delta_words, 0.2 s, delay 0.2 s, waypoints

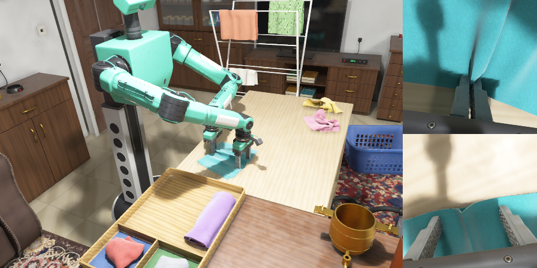R 138 873 1216, 1 100 0, -61 0 -79, 78. L 4 874 1325, 0 100 0, -50 0 -87, 4. Base. Camera 1668, -3 51 86, 100 7 0

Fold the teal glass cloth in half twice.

R left 3 down 4 near 3 tipaway 0 open 5 L right 0 tipaway 0 close 3 B500500500
